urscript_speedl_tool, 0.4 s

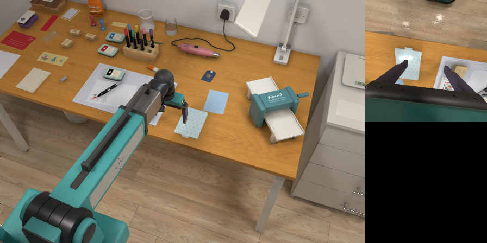R -72 1217 959, 4 99 14, -94 -1 34, 123. Camera 2036, -1 80 61, 100 2 0

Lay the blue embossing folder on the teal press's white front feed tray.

speedl(in_tool([0.031, -0.162, 0.047, 0.01, 0.00, 0.02]), a=5)
rq_move(2)
